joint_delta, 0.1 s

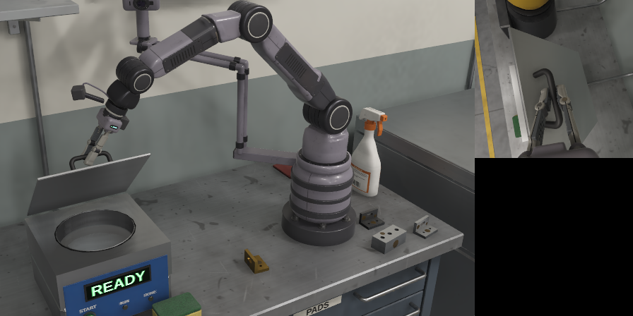R joints 43 39 73 -17 39 9, 428 -449 356, 24 -47 -85, -69 -69 19, 9. Camera 1498 133 919, -88 -21 -43, -24 97 1

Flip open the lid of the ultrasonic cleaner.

R532495483537513444497
